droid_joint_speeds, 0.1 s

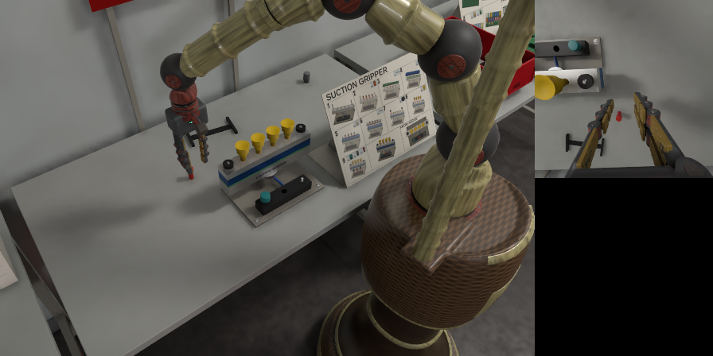R joints -35 25 26 76 0 53 43, 568 373 180, 0 -1 -100, 14 99 -1, 41. Torso joints 284. Base. Camera -195 831 1018, 50 -48 -72, -70 -72 -1

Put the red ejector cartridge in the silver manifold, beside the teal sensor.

[0.21, 0.48, -0.09, -0.42, 0.02, 0.03, -0.26, 0.69, 0.000, 0.000, 0.000, 0.00]
